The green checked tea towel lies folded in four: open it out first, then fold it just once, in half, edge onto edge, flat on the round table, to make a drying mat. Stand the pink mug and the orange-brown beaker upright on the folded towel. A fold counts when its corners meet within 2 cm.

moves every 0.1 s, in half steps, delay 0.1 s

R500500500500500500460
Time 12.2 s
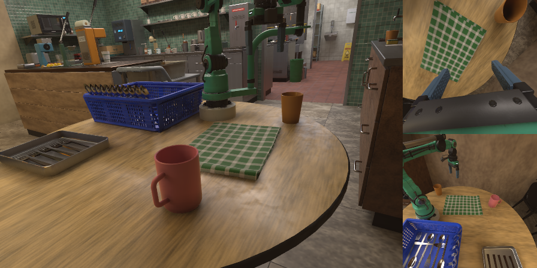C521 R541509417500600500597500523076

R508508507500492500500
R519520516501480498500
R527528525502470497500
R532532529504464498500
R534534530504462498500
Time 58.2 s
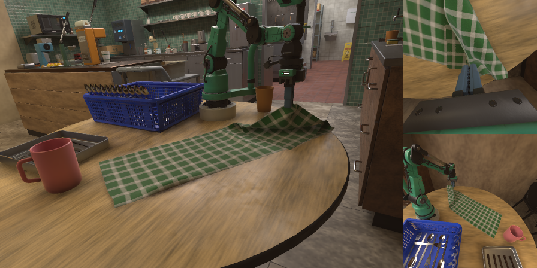C521 R557544416500600500555500583002

R509468555509464501500
R509480555511464502500
R510486557511462504500
R510494557512462503500
R511500556512464503500
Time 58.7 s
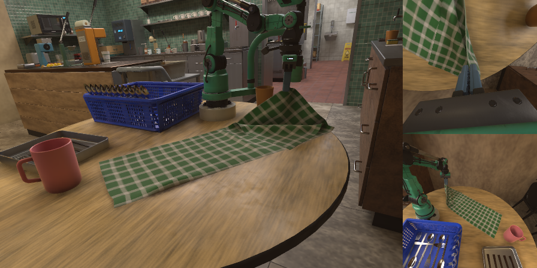C521 R560537431496600507524494597002

R510508557515464502500
R510514557513464501500
R510520557514464499500
R509526555514464499500
R510536553513464498500
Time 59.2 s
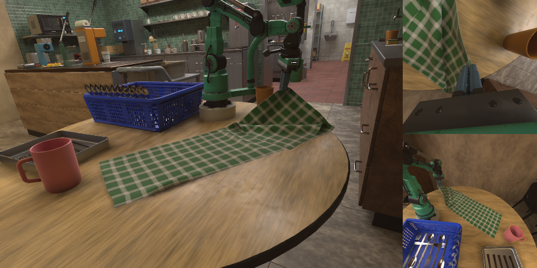C521 R563540446491598518491482598002

R509548555511466497500
R511562556512466496500
R511570556510468495500
R509566547507476497500
R506556536504484498500
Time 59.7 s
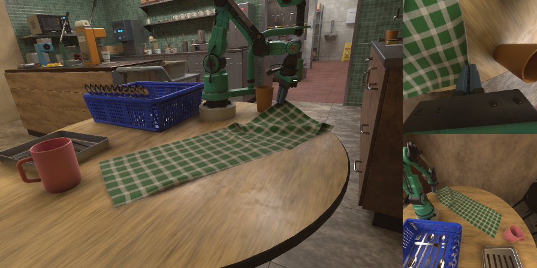C521 R565555461488596524462474589002

R505544526504492498500
R504536521501494498500
R502520513
hold
R500500500
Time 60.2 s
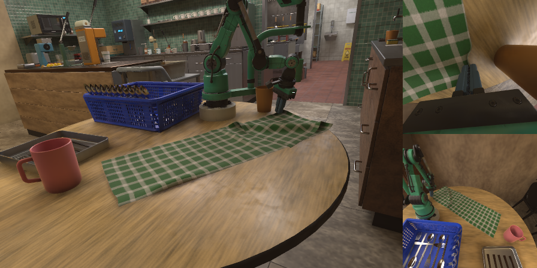C521 R566564466488596524456473586002

hold
R500500500502500501522
hold
hold
hold
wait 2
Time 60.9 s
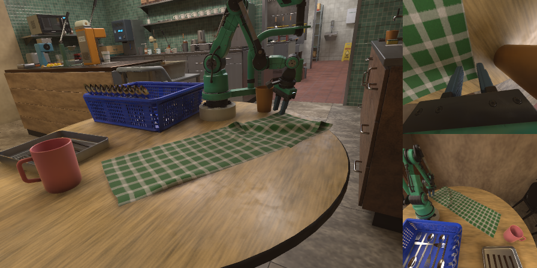C521 R566564466487596525456472585024

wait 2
R500478496
R502456489498502499506
R498454476497510498500
R497466463494520499500
R492482451491528499500
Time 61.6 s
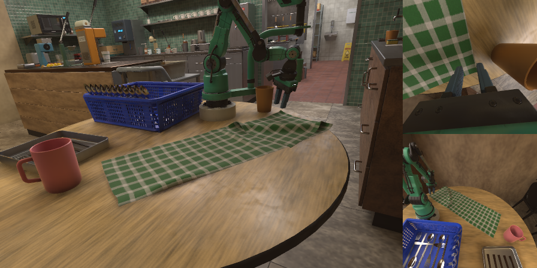C521 R566558464488596524458473587024

R490492443488534500500
R489496440488536500500
R489496440488538500500
R489496437488538500500
R490496438487536502500
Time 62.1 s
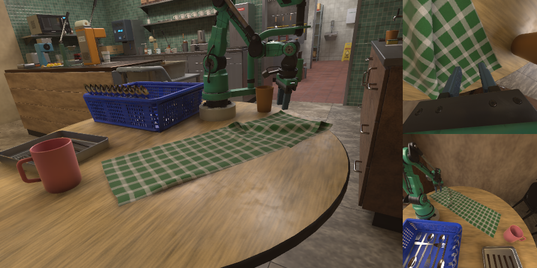C521 R563555448496598517490483598030

R489496437487536502500
R488496439487538499500
R488498439487538499500
R488498439488538500500
R486500438488538500500
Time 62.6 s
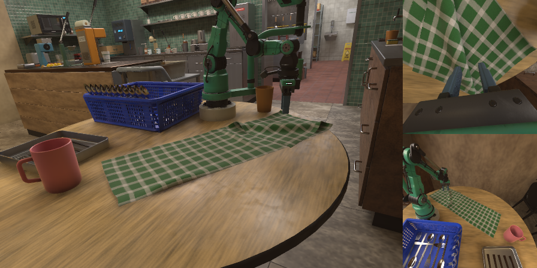C521 R560554431500600506524494597030

R485504440488536500500
R484508437493536500500
R482512433497538501500
R479516434499538502500
R478520435500538500500
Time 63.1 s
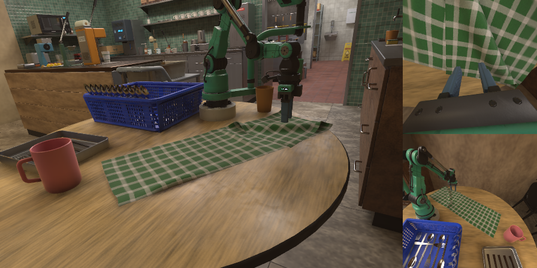C521 R556556414500600500556500583030

R481520442500534500500
R484516453500526500500
R492508474500514500500
R498502492
hold
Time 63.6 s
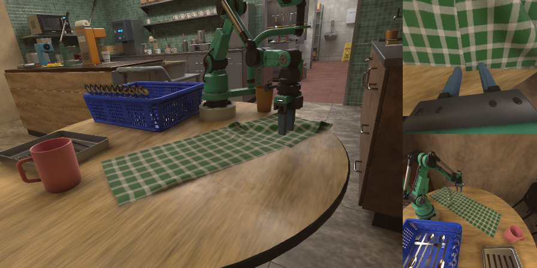C521 R552559403500600501573499568030

hold
R496512500497506501500
R494526499499514502500
R492530498500516500500
R493528500500512500500
R497524501
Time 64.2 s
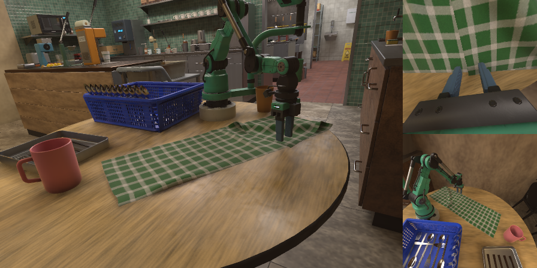C521 R551563402500600500578500563030

R500520500
R500512500
hold
R500504500500500500491
hold
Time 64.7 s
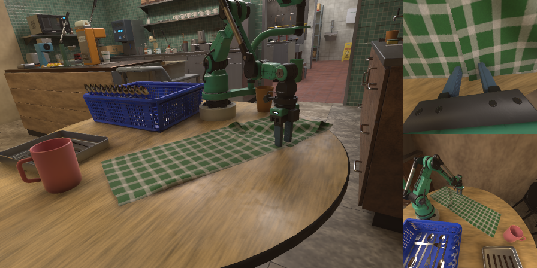C521 R551567402500600500580500561030

hold
hold
R500502500500500500490
hold
R502504501500500500493
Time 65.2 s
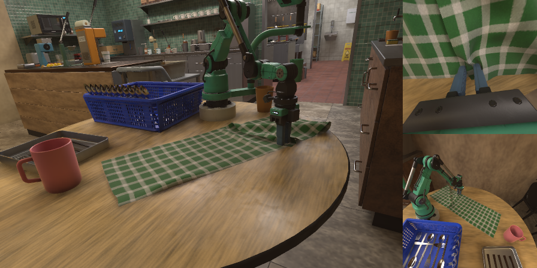C521 R551567402500600500580500561014

hold
R503504502500500500495
R503504502500500500495
R502502501500500500495
R504488505500500500495
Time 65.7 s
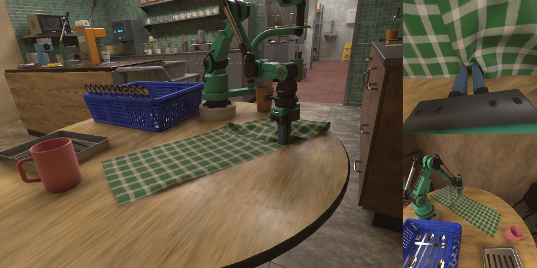C521 R551567403500600500580500560008

R509476508
R509470508
R509468505
R505480503
hold
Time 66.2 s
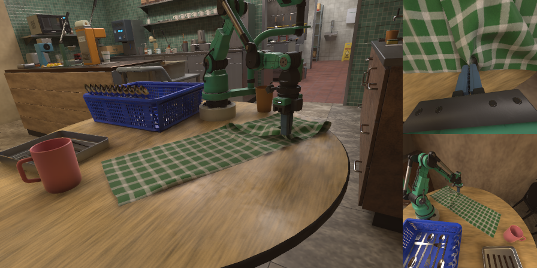C521 R553560404500600500580500560002

hold
hold
R503482511500492500500
R504462524500484500500
R508450537500474500500
R510444546500470500500
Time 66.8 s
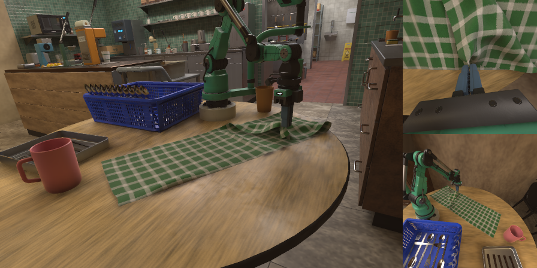C521 R554555407500600500575500566002

R511442551500466500500
R512448554500464500500
R511460551503464499500
R511470548506466501500
R510480546510466503500
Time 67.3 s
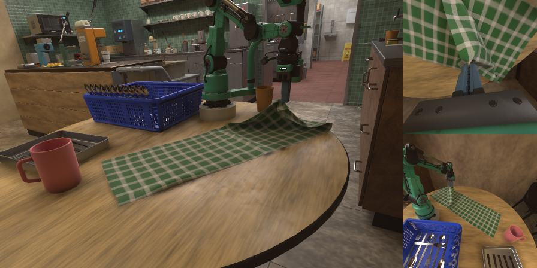C521 R557542421500600501550499586002

R511486548510466503500
R511490548511466502500
R510494550512466503500
R511500551512466503500
R511506551513466501500
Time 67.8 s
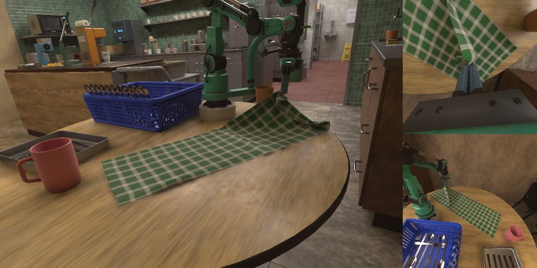C521 R559539432496600509524492597002

R511510548512466500500
R511514548512466500500
R511518548513466498500
R511524548514466499500
R511534548513466498500
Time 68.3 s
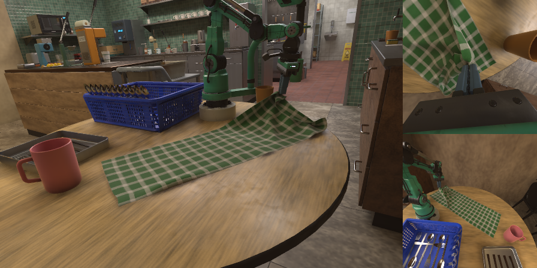C521 R562543447491598518491481598002

R511544551509466496500
R512552549509468496500
R511558548509468496500
R509556540508476495500
R507548535505486496500
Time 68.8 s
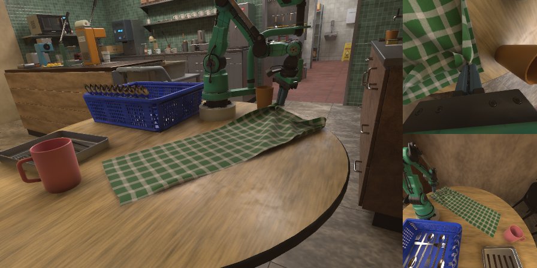C521 R565556460487596524462473588002

R507540527502492497500
R505532519501494498500
R503520511
hold
hold
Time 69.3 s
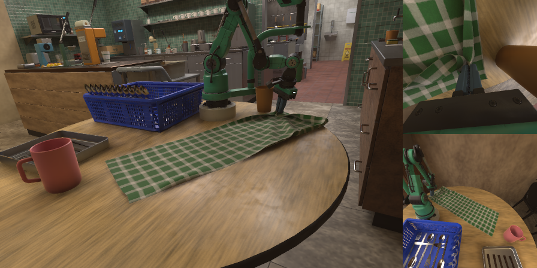C521 R566564465488596525456473585002

hold
hold
hold
hold
hold
R500500500500500500524
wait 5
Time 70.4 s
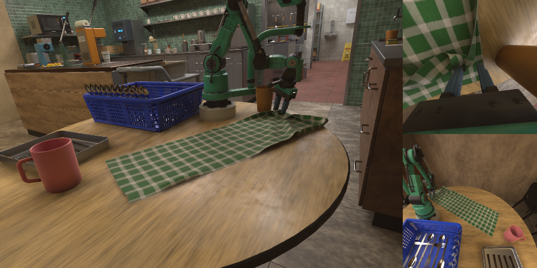C521 R566564465488596525456472585026

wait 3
R502478497
R500458488500502500540
R491456472496508500540
R482466456491518499540
R472478441488526497540
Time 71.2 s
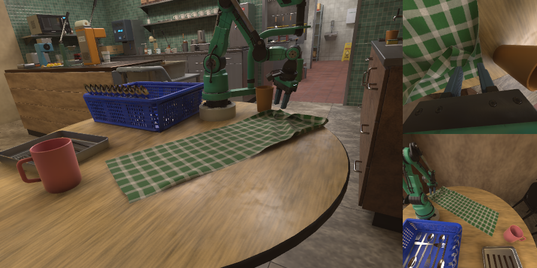C521 R565557461489597523459474588030

R463490433483530497535
R461494430483532497500
R459496429483534497500
R459498433483534497500
R456498434482534499500
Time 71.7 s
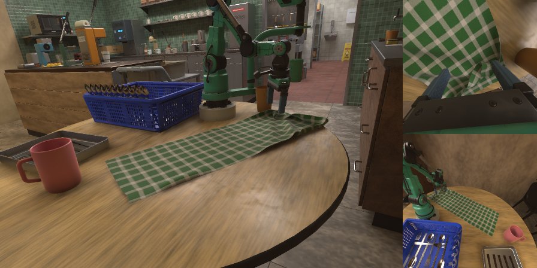C521 R556554443497599512486488598076

R452498436482534499500
R450500440485534498500
R447504445489536498500
R442506449496538500500
R440506452499538502500
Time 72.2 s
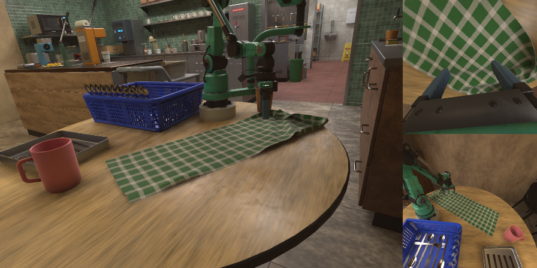C521 R543554428500600500517500599076

R438506456500538500500
R438508460500536500500
R435510461499538502500
R435512461499538502500
R437510462500536500500
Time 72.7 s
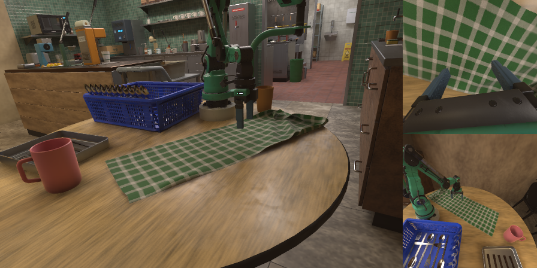C521 R526556417500600500550500587076

R447508468500530500500
R458506477499524502500
R477504488499512502500
R493502496500504500500
hold
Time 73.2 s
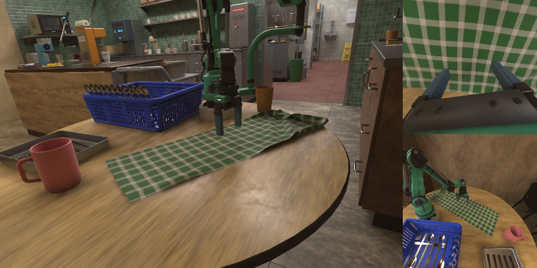C521 R515558410500600500567500575076

hold
R500514500
R500530500
R500536500
R500532500
R500528500
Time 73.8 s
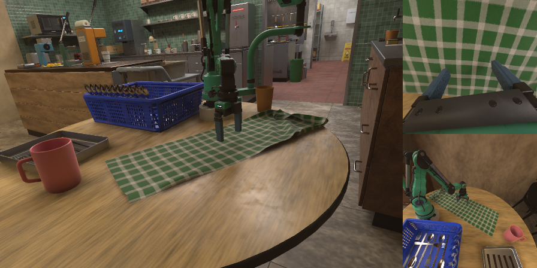C521 R515563410500600500567500575076

R500524500
R500514500
hold
R500504500
hold
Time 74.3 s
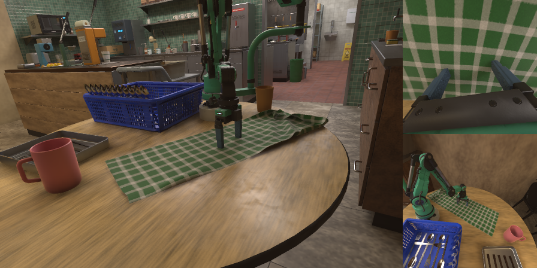C521 R515567410500600500567500575076

hold
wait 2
R493502491500504500500
R485502482500508500500
R477502472500512500500
R474502470500514500500
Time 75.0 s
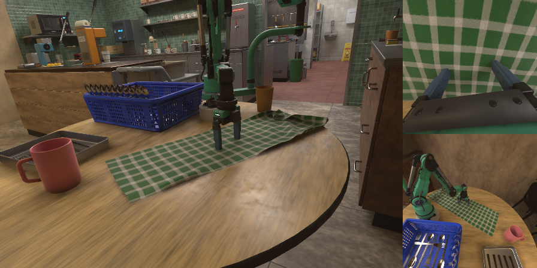C521 R513567408500600500569500572075

R474502470500516500500
R477502472500514500500
R485502482
hold
hold
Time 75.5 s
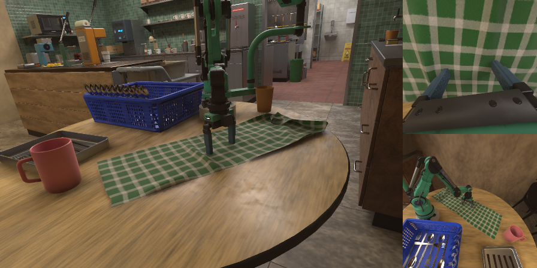C521 R508567402500600500576500565075

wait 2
R499484502
R498468503500500500490
R493468508500488500460
R490480513500476500460
R487490518500468500460
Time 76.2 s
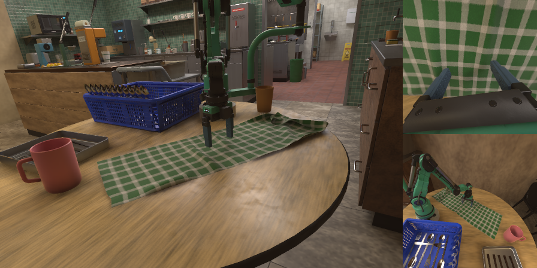C521 R507562403500600500572500569061

R485496521500464500480
R485498521501462498500
R485498521501462498500
R485498521498464499500
R484498523498464499500
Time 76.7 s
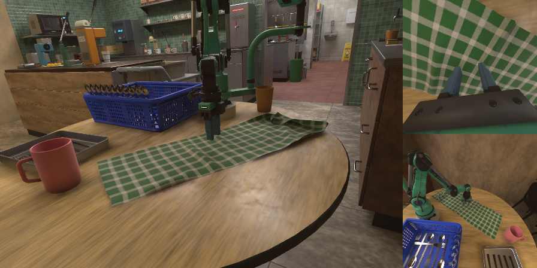C521 R504561408501600500549499587030

R484498523500464500500
R484498523500462500500
R485498521500462500500
R485500521501462498500
R485500521501464498500
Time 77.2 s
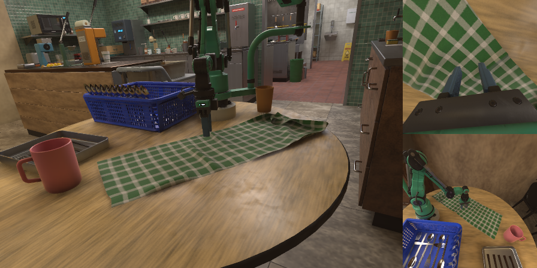C521 R499560414502600500514500599030

R485498521500464500500
R484498523500462500500
R484498523500462500500
R485498521498464499500
R485498521499464497500
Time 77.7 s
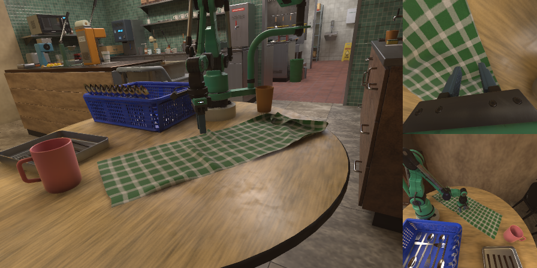C521 R495560420503600501480500598030

R485498521501464498500
R486498520500468500500
R491500511500480500500
hold
hold
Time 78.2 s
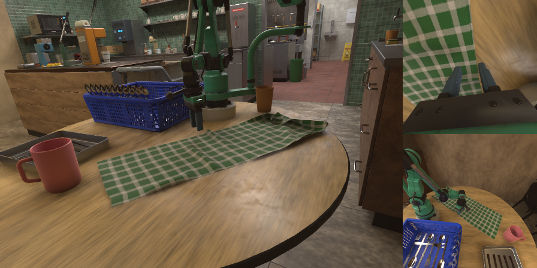C521 R492560424503600501456500590030

hold
R495512501499498502500
R488524500497496505500
R487528499497494505500
R491526499
R496524500499498502500
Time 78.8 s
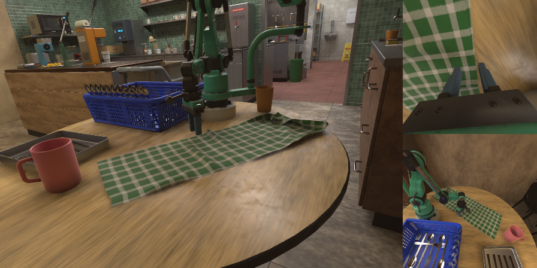C521 R490564424501600500454500589030

R498520499
R500510500
hold
hold
R500502500502500501491
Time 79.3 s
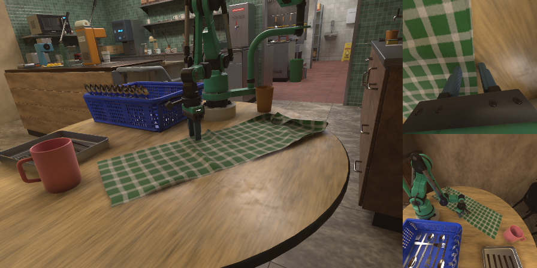C521 R490567424500600499453501588030

hold
hold
hold
R500502500500500500490
R501504498
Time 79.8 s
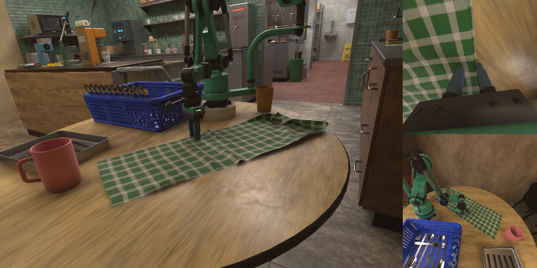C521 R490567424500600500453500588022

R502504497500500500493
hold
R500504496
hold
hold
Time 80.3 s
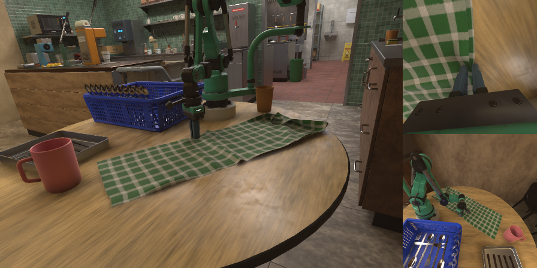C521 R490567424500600500453500588008

R501506498
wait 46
R501502498
R503486495
R504470489
R506462490500500500495
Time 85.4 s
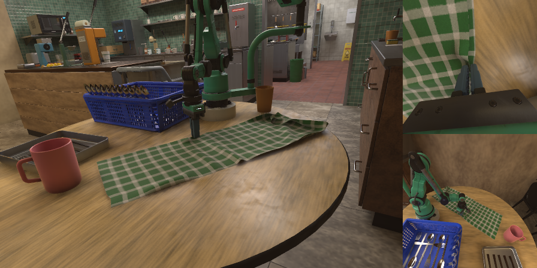C521 R490565423500600500453500588003

R506462490
R503478495
R501492498
hold
hold
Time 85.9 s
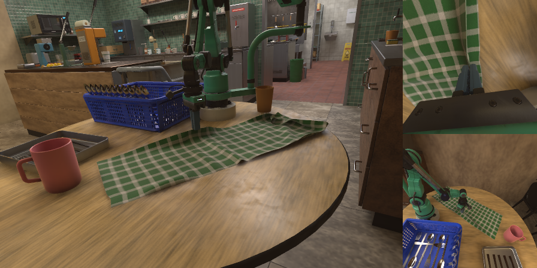C521 R491559421500600500453500588002

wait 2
R504484489
R512464477
R519446460
R526434448
R532430435
R535436430
